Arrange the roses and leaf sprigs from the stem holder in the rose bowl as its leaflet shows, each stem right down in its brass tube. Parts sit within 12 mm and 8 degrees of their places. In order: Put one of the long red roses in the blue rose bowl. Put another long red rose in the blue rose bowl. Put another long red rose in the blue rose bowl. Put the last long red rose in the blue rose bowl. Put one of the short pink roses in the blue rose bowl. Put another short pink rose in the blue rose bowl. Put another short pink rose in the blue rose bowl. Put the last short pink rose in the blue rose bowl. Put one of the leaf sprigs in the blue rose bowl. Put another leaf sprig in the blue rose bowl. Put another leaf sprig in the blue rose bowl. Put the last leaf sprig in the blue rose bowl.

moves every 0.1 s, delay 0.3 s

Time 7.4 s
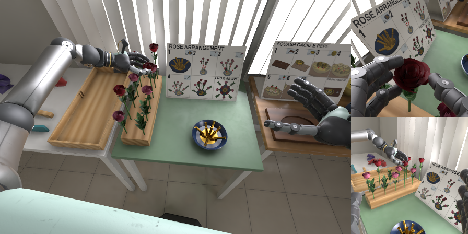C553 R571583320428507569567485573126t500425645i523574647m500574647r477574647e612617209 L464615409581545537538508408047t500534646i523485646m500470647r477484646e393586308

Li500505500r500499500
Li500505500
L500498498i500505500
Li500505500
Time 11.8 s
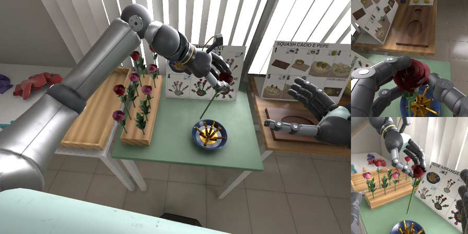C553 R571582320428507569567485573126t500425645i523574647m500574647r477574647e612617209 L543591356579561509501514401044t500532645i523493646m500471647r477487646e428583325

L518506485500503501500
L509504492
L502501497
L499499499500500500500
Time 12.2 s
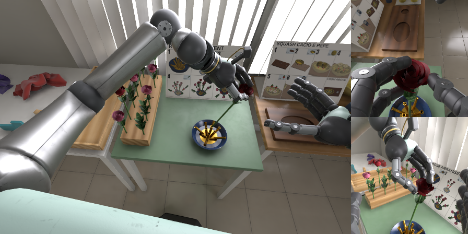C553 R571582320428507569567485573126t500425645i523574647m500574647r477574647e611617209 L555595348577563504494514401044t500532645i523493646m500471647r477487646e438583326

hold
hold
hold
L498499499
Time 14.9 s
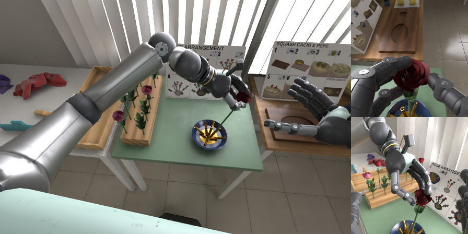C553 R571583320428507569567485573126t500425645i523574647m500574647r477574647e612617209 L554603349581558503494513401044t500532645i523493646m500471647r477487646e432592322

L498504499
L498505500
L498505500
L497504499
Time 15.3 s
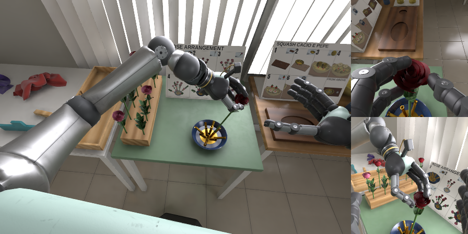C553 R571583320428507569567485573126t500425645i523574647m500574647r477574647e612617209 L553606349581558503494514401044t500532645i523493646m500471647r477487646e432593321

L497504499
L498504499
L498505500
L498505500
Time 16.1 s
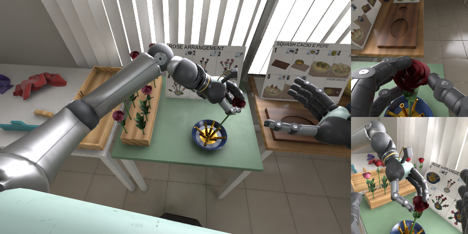C553 R571583320428507569567485573126t500425645i523574647m500574647r477574647e612617209 L552611349581558503494514401044t500532645i523493646m500471647r477487646e430595319

L498504500
L498504500
L497504500
L499499499
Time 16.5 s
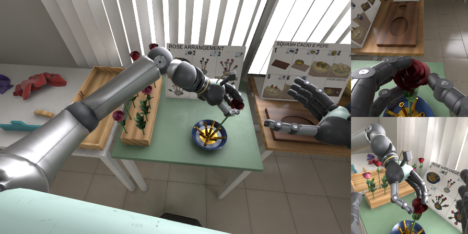C553 R571583320428507569567485573126t500425645i523574647m500574647r477574647e612617209 L552613349581558503494513401044t500532645i523493646m500471647r477487646e430597318

hold
L499499499
hold
hold
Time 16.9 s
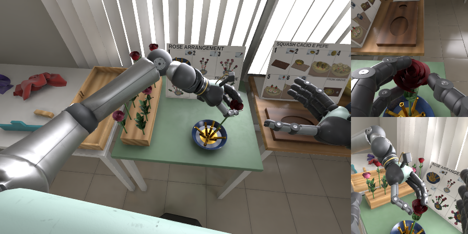C553 R571583320428507569567485573126t500425645i523574647m500574647r477574647e612617209 L552614349581558503494514401044t500532645i523493646m500471647r477487646e430597318

hold
Lt500493499i500503498r500503499
Lt500497500i500501500m500503500r500501500
Lt500501500i500499500m500499500r500499500
hold
Li500499500m500499500r500499500
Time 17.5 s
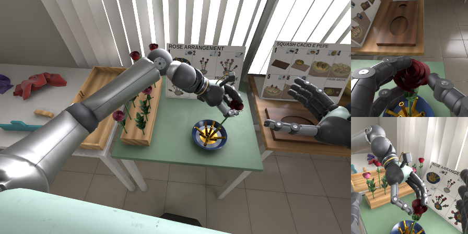C553 R571583320428507569567485573126t500425645i523574647m500574647r477574647e612617209 L552614349581558503494514401044t500532645i523493646m500471647r477487646e429597318

Lt500501500i500498500m500499500r500499500
Lt500502500i500497500m500498500r500498500
Lt500506500i500492500m500494500r500492500
Lt500509500i500483500m500492500r500484500
Lt500511500i500478500m500490500r500481500
Lt500512500i500479500m500489500r500479500
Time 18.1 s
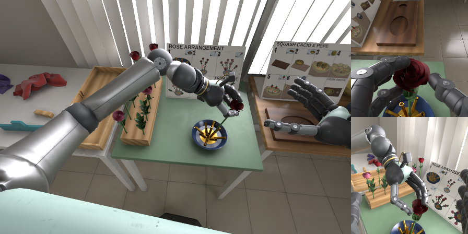C553 R571583320428507569567485573126t500425645i523574647m500574647r477574647e612617209 L552614349581558503494513401049t500535645i523491646m500468647r477484646e429597318

Lt500512500i500479500m500489500r500483500
Lt500508500i500484500
Lt500504500m500497499
Lt500501500m500501500
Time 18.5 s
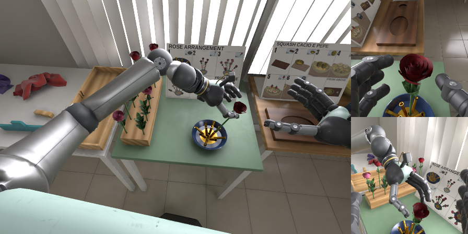C553 R571583320428507569567485573126t500425645i523574647m500574647r477574647e612617209 L552614349581558503494514401076t500548645i523465646m500454647r477460647e429597318

L495496499t500499500m500502500
L489493499t500498500m500503500
L482488499t500497500
L477485499t500497500m500502500
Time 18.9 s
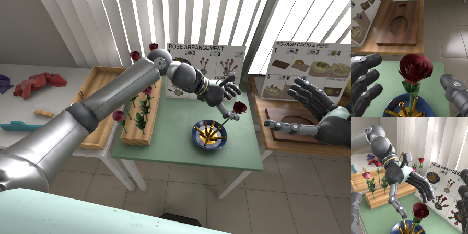C553 R571583320428507569567485573126t500425645i523574647m500574647r477574647e612617209 L551613349581558503494513401081t500551645i523455646m500452647r477455646e429597318

L472485503500496500500t500497500
L467490510500491499500
L463495518500487498500t500498500
L460499524500486498500
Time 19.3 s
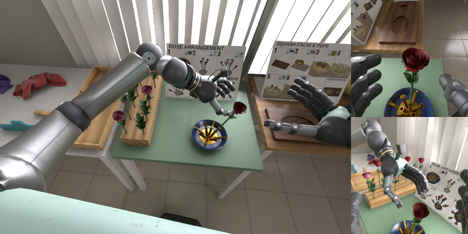C553 R571583320428507569567485573126t500425645i523574647m500574647r477574647e612617209 L542608350581558506497514401077t500549645i523455646m500455647r477455646e422595318

L459501527501486498500
L459502528501485498500
L459502528501485498500
L459501527501485498500
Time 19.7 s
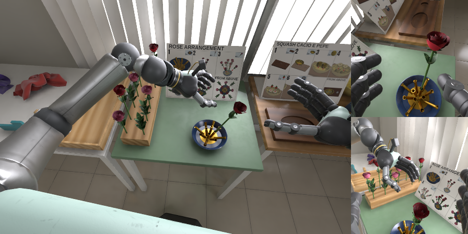C553 R571583320428507569567485573126t500425645i523574647m500574647r477574647e612617209 L527607359580556520515514402075t500547645i523455646m500455647r477455646e411596313

L459500527500485498500e475497485
L459500526500484498500e477496486
L459500527501484498500
L459500526501484498500
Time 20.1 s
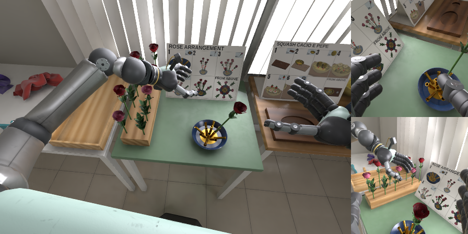C553 R571583320428507569567485573126t500425645i523574647m500574647r477574647e612617209 L509608372575553538537514408075t500547645i523455646m500455647r477455646e399597306

L460499526501484498500
L460500526501484498500
L459500527501484498500
L460500527501484498500
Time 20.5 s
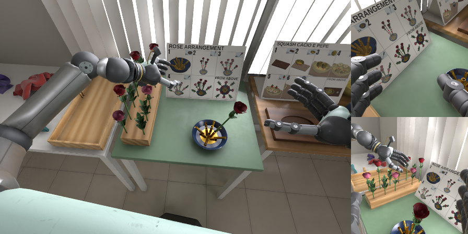C553 R571582320428507569567485573126t500425645i523574647m500574647r477574647e612617209 L489607386564550558561513422075t500547645i523455646m500455647r477455646e388595298

L460500527501484498500e492496494
L460501527500484498500
L460501527500485498500
L460501528501485499500
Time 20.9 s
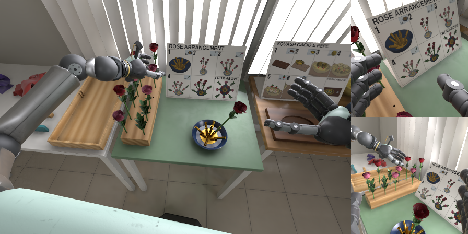C553 R571582320428507569567485573126t500425645i523574647m500574647r477574647e612617209 L471608399550548572578511438075t500547645i523455646m500455647r477455646e384594294

L462501526501485499500
L467501523501487498500
L472501519501489499500
L479500514500491499500e502498503
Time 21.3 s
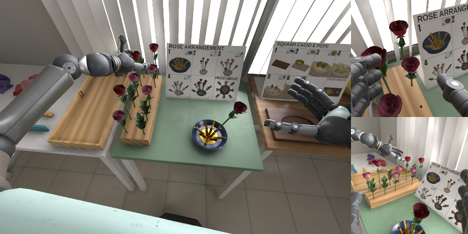C553 R571582320428507569567485573126t500425645i523574647m500574647r477574647e612617209 L455608410536547581589509455075t500547645i523455646m500455647r477455646e383594293

L487498508
L495498502501498500500
hold
hold
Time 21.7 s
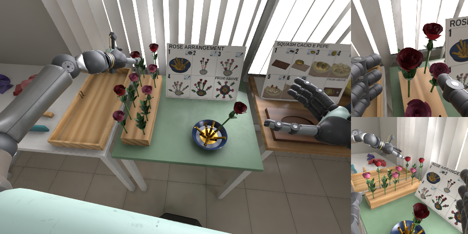C553 R571583320428507569567485573126t500425645i523574647m500574647r477574647e612617209 L444609418525546585595507469075t500547645i523455646m500455647r477455646e384594293

hold
L500500499
L501501501t500498500i500503500m500502500r500503500
L504505506t500496500i500505500m500505500r500505500
L507509512t500495500i500505500r500505500
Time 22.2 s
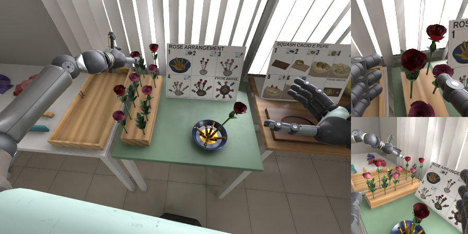C553 R571583320428507569567485573126t500425645i523574647m500574647r477574647e612617209 L443609418524545586595508470075t500547645i523455646m500455647r477455646e383594293

L508511517t500495500i500505500m500505500r500505500
L507511518t500495500i500505500m500505500r500505500
L506509515t500495500i500505500m500505500r500505500
L504506511500500500500t500495500i500505500m500505500r500505500
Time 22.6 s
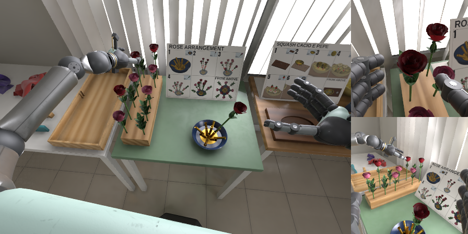C553 R571583320428507569567485573126t500425645i523574647m500574647r477574647e612617209 L445612422524545586595507470067t500544645i523459646m500459647r477460646e386596295

L502504507t500495500i500505500m500505500r500505500
L501501504t500495500i500505500m500505500r500505500
L500500501t500495500i500505500m500505500r500505500
Lt500495500i500505500m500505500r500505500
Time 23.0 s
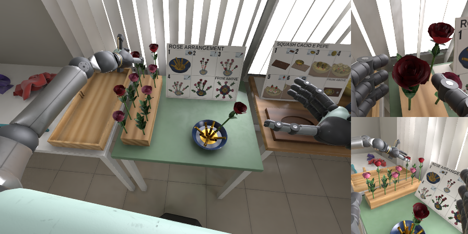C553 R571583320428507569567485573126t500425645i523574647m500574647r477574647e612617209 L448617429524546586595507470056t500538645i523465646m500464647r477465646e392598300

Lt500495500i500505500m500505500r500505500
Lt500495500i500505500m500505500r500505500
Lt500498500i500505500m500502500r500505500
Lt500501500i500505500m500500499r500505500
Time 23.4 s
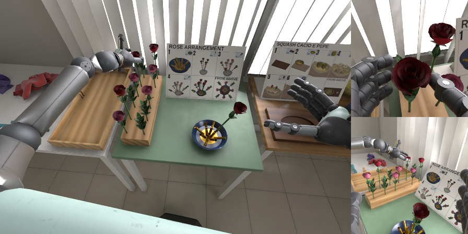C553 R571583320428507569567485573126t500425645i523574647m500574647r477574647e612617209 L448617430524545586595508470045t500533645i523471646m500470647r477471647e394598301

Li500505500r500505500
Li500504500m500501500r500505500
Li500504500m500500501r500505500
Lt500499500i500505500r500505500
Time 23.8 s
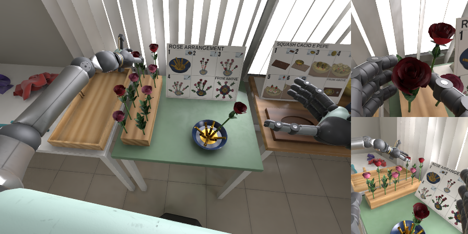C553 R571583320428507569567485573126t500425645i523574647m500574647r477574647e612617209 L448617430524545586595508470044t500533645i523477646m500471646r477477646e394598300

Lr500505500
Li500499500m500500499r500505500
Lr500505500
Lr500505500
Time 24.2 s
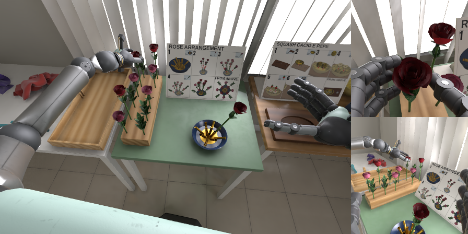C553 R571583320428507569567485573126t500425645i523574647m500574647r477574647e612617209 L448617430524545586595508470045t500533645i523480647m500470647r477482647e394598300

Lr500505500
Lr500505500
Lr500505500
L501499499r500505500
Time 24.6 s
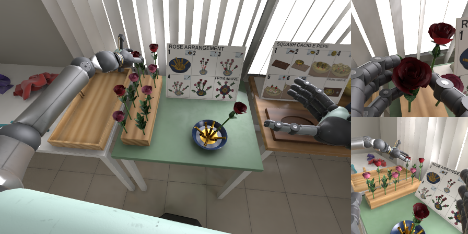C553 R571583320428507569567485573126t500425645i523574647m500574647r477574647e612617209 L448617430524545586595508470045t500533645i523479647m500470646r477488647e394598300

Lt500497499i500501499m500501500r500500499
Lt500494499i500503499m500502500r500501499
Lt500493498i500504499m500503499
Lm500503500r500502499
